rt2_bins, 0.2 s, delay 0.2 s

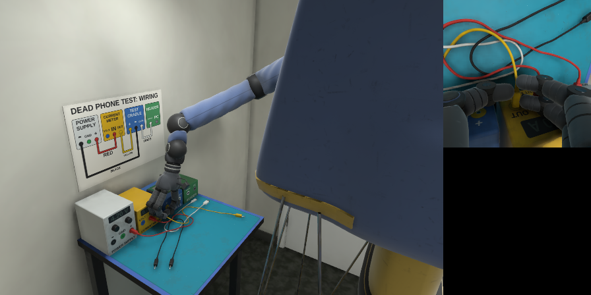R 615 16 42, -1 36 -93, -4 93 36, 4, tips 0 -16 159, 15 8 160, -15 14 161. Camera -67 614 660, 53 -77 -35, -82 -57 1

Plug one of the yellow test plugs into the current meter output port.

0 127 128 128 128 128 128 255 128 128 128 128 129 128 128 128 128
